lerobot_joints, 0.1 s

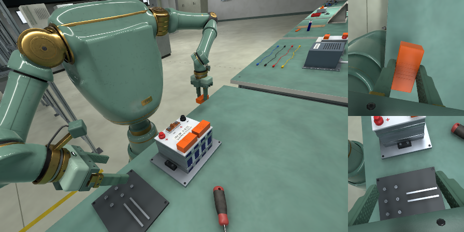R joints 10 46 5 114 133 -126 -18, 361 -289 197, 0 62 -79, 100 0 0, 90. L joints 71 75 -111 140 -152 81 -45, 238 293 82, 0 0 -100, 100 -9 0, 32. Torso joints 402. Base. Camera 680 -335 504, -61 55 -57, 73 66 -15
{"right_j1.pos": 10.3, "right_j2.pos": 46.0, "right_j3.pos": 4.9, "right_j4.pos": 114.5, "right_j5.pos": 133.4, "right_j6.pos": -126.4, "right_j7.pos": -17.5, "right_grip.pos": 82, "left_j1.pos": 71.4, "left_j2.pos": 75.2, "left_j3.pos": -110.8, "left_j4.pos": 139.7, "left_j5.pos": -151.9, "left_j6.pos": 81.5, "left_j7.pos": -45.5, "left_grip.pos": 29, "t1.pos": 402.0, "forward.pos": 0.0, "left.pos": 0.0, "turn_left.pos": 0.0}

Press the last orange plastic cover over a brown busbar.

{"right_j1.pos": 10.3, "right_j2.pos": 46.0, "right_j3.pos": 4.9, "right_j4.pos": 114.4, "right_j5.pos": 133.4, "right_j6.pos": -126.4, "right_j7.pos": -17.5, "right_grip.pos": 82, "left_j1.pos": 74.4, "left_j2.pos": 70.6, "left_j3.pos": -107.9, "left_j4.pos": 141.6, "left_j5.pos": -149.7, "left_j6.pos": 87.8, "left_j7.pos": -43.0, "left_grip.pos": 21, "t1.pos": 402.0, "forward.pos": 0.0, "left.pos": 0.0, "turn_left.pos": 0.0}
